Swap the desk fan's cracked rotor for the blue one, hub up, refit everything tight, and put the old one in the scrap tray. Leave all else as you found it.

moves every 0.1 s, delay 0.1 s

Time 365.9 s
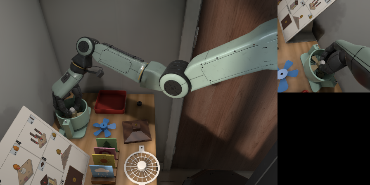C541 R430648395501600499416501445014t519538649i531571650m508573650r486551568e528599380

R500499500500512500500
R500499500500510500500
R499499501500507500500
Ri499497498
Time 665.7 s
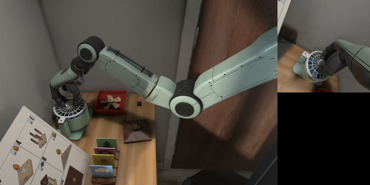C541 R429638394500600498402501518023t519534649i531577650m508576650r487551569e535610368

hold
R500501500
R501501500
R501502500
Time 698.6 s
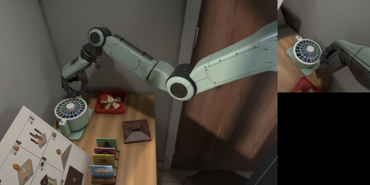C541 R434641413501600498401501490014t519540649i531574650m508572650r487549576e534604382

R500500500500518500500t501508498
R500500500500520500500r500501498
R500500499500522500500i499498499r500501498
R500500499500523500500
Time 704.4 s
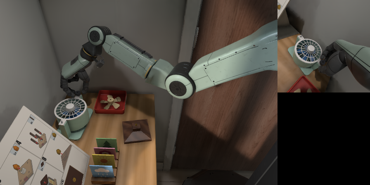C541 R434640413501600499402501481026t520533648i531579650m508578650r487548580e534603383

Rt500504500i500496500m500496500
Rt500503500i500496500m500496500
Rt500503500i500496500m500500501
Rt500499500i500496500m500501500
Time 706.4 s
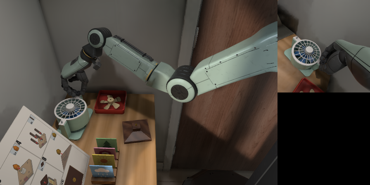C541 R433640413501600498400501496015t519539648i531572650m508572650r487549574e535606381

R500500500501521500500t501504499r500500499
R500500500500522500500m500497499
R500500500500523500500t501505499r500500498
R500500500500524500500
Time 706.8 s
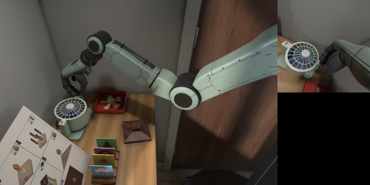C541 R433640413500600498404501528014t519539648i531572650m508572650r487549573e537609375

R500500499500525500500
R500500499501525500500
R500500499501525499500
R500500500500525499500
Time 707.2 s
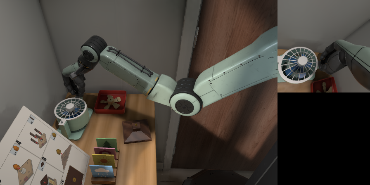C541 R433640412499600498421501562014t519539648i531572650m509572650r487549571e536610370

R500500500500525500500
R500500499500524500500
R500500500500522500500
R500500500500521500500
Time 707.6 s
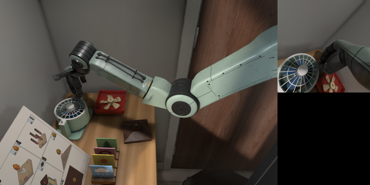C541 R433640412498600498450501587014t520539649i531573650m509572650r487549571e531607366

R500500500500520500500
R500500500500517500500
R500500500500515500500
R500500500501513499500t501504499r500501500
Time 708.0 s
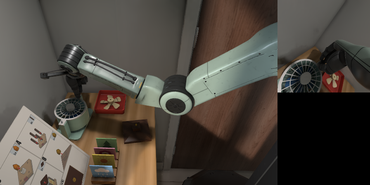C541 R432640412497600498478501598014t519539649i531573650m509572650r487549571e526602365

R500500500500509499500t501503499m499498499
Rr500500501
Ri500499500
Rm500499500
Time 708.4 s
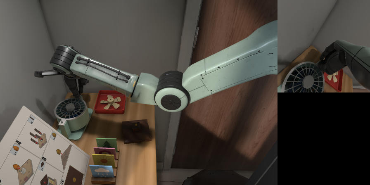C541 R432640412497600498492501600014t520538648i531572650m508571649r487550572e522599364

hold
Rt500502500
R500500500t500499500i500500499m500500499
Ri500501500
Rt500499500m500501500
Rt500499500i500502500m500502500
Rt500498500
Rt500496500i500504500m500504500
Rt500497500i500504500m500505500r500499502
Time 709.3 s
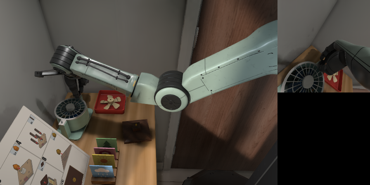C541 R432640412498600498492501600019t519536649i531575649m508574649r487550572e522599364

Rm500505501r500499505
Rr500499506
hold
hold
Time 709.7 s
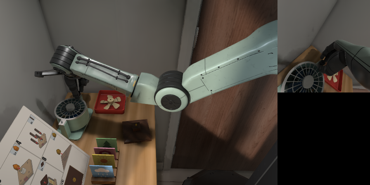C541 R432640412498600498492501600026t519534649i531578649m508579650r487548578e522599364

R500500500501493500500r500500501
R500499500501485500500
R501500500500480501500
R501500501500476501500r500500501
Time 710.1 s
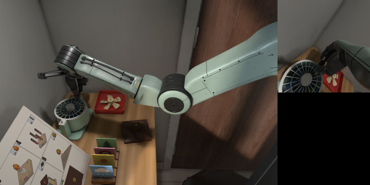C541 R432640412498600499477501597026t519533649i531578649m508579650r487548579e525602364

R501500501500472500500
R500500500500469500500
R500500500500467501500
R501500500500466501500
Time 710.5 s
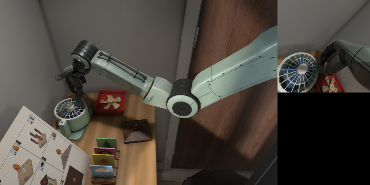C541 R433640412499600498437500578026t519533649i531578649m508579650r487548580e533608367

R501501501500465501500i500501501
R500500501500465501500
R500500501499467501500
R500500501499468501500
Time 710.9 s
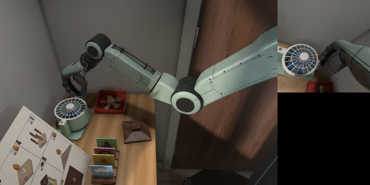C541 R433640412499600499406499535027t519533649i531580650m508579650r487548580e538611373

R500500500499470500500
R500500500499474500500
R500500500500479500500
R500501500500483499500
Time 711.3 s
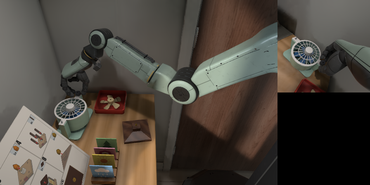C541 R433640413499600498400499492027t519533649i531580650m508579650r487548580e536606380

R500500500500490499500
hold
hold
hold
Rt500503500i500495500m500496500
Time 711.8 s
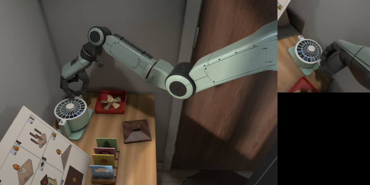C541 R433641413500600499402500480027t519533649i531580650m508579650r487548580e534603383

R500500501t500505500i500493500m500495500
Ri499493500m500495500
Rt500504500i499493499m500495500
R500499500t500504500m500495500
